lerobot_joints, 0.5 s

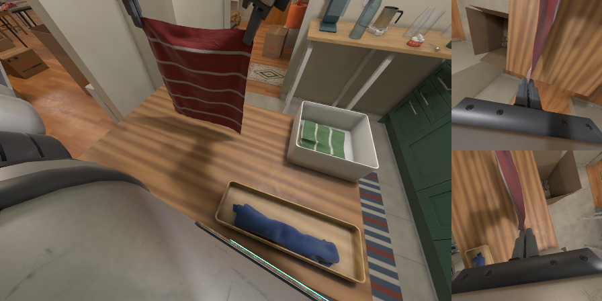R joints 111 -14 -87 47 106 -79 -31, 496 187 1211, 19 36 -91, 97 4 22, 2. L joints 127 70 -104 82 85 -102 -76, 457 502 1211, 22 20 -95, -97 -8 -24, 2. Torso joints 476. Base. Head 29 54. Camera 104 35 1339, 51 28 -81, 48 -88 0
{"right_j1.pos": 111.3, "right_j2.pos": -14.2, "right_j3.pos": -86.6, "right_j4.pos": 47.0, "right_j5.pos": 105.8, "right_j6.pos": -78.6, "right_j7.pos": -31.2, "right_grip.pos": 2, "left_j1.pos": 127.2, "left_j2.pos": 70.4, "left_j3.pos": -104.3, "left_j4.pos": 82.0, "left_j5.pos": 85.2, "left_j6.pos": -101.5, "left_j7.pos": -76.1, "left_grip.pos": 2, "t1.pos": 476.5, "forward.pos": 0.0, "left.pos": 0.0, "turn_left.pos": 0.0, "pan.pos": 28.6, "tilt.pos": 54.3}

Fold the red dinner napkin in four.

{"right_j1.pos": 111.3, "right_j2.pos": -14.2, "right_j3.pos": -86.6, "right_j4.pos": 47.0, "right_j5.pos": 105.7, "right_j6.pos": -78.5, "right_j7.pos": -31.1, "right_grip.pos": 0, "left_j1.pos": 127.3, "left_j2.pos": 70.4, "left_j3.pos": -104.3, "left_j4.pos": 82.2, "left_j5.pos": 85.2, "left_j6.pos": -101.6, "left_j7.pos": -76.1, "left_grip.pos": 0, "t1.pos": 476.5, "forward.pos": 0.0, "left.pos": 0.1, "turn_left.pos": 0.0, "pan.pos": 28.6, "tilt.pos": 54.3}
